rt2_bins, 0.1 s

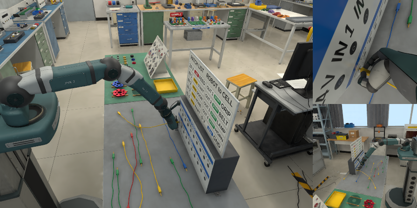R 762 154 65, 56 60 -56, -4 -66 -75, 1, tips 18 35 106, 18 58 109, 7 45 63. Base. Camera 354 -718 889, 24 77 -58, 96 -29 1

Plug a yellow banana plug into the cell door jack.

0 129 128 128 128 128 128 255 128 128 128 128 128 128 128 128 128 128 128 128
